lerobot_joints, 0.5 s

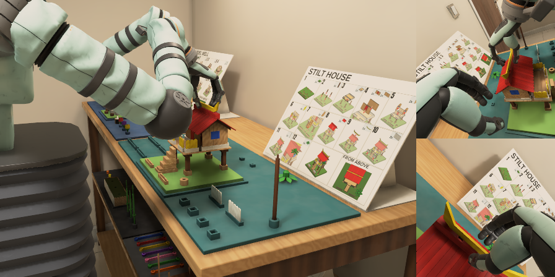R joints 55 12 -43 104 64 -138 115, 482 8 191, 4 0 -100, 100 -6 4, 23, tips 12 22 104, 18 57 105, 4 58 105. L joints 41 48 -14 104 117 -97 23, 468 178 241, -18 -26 -95, -61 78 -10, 30, tips 12 -18 105, 18 -61 105, 4 -60 106. Torso joints 303. Base. Camera 77 -902 388, 40 87 -28, 91 -41 0
{"right_j1.pos": 55.0, "right_j2.pos": 12.5, "right_j3.pos": -43.0, "right_j4.pos": 104.1, "right_j5.pos": 64.1, "right_j6.pos": -137.7, "right_j7.pos": 114.6, "right_grip.pos": 29, "right_thumb_x.pos": 12.5, "right_thumb_y.pos": 21.6, "right_thumb_z.pos": 104.2, "right_index_x.pos": 17.7, "right_index_y.pos": 57.4, "right_index_z.pos": 104.9, "right_middle_x.pos": 3.6, "right_middle_y.pos": 57.9, "right_middle_z.pos": 105.1, "left_j1.pos": 40.7, "left_j2.pos": 48.4, "left_j3.pos": -14.5, "left_j4.pos": 103.6, "left_j5.pos": 117.0, "left_j6.pos": -96.7, "left_j7.pos": 23.4, "left_grip.pos": 37, "left_thumb_x.pos": 12.5, "left_thumb_y.pos": -18.1, "left_thumb_z.pos": 104.8, "left_index_x.pos": 18.2, "left_index_y.pos": -60.7, "left_index_z.pos": 105.2, "left_middle_x.pos": 3.9, "left_middle_y.pos": -60.2, "left_middle_z.pos": 105.7, "t1.pos": 303.3, "forward.pos": 0.0, "left.pos": 0.0, "turn_left.pos": 0.0}

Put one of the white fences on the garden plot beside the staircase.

{"right_j1.pos": 57.4, "right_j2.pos": 13.6, "right_j3.pos": -41.3, "right_j4.pos": 107.9, "right_j5.pos": 74.8, "right_j6.pos": -147.8, "right_j7.pos": 122.7, "right_grip.pos": 29, "right_thumb_x.pos": 12.6, "right_thumb_y.pos": 21.3, "right_thumb_z.pos": 104.2, "right_index_x.pos": 17.7, "right_index_y.pos": 57.5, "right_index_z.pos": 105.9, "right_middle_x.pos": 3.6, "right_middle_y.pos": 58.0, "right_middle_z.pos": 105.0, "left_j1.pos": 40.7, "left_j2.pos": 48.4, "left_j3.pos": -14.5, "left_j4.pos": 103.6, "left_j5.pos": 117.0, "left_j6.pos": -96.7, "left_j7.pos": 23.4, "left_grip.pos": 37, "left_thumb_x.pos": 12.7, "left_thumb_y.pos": -18.6, "left_thumb_z.pos": 104.9, "left_index_x.pos": 18.1, "left_index_y.pos": -60.3, "left_index_z.pos": 105.2, "left_middle_x.pos": 3.9, "left_middle_y.pos": -60.2, "left_middle_z.pos": 105.6, "t1.pos": 303.4, "forward.pos": 0.0, "left.pos": 0.1, "turn_left.pos": 0.0}
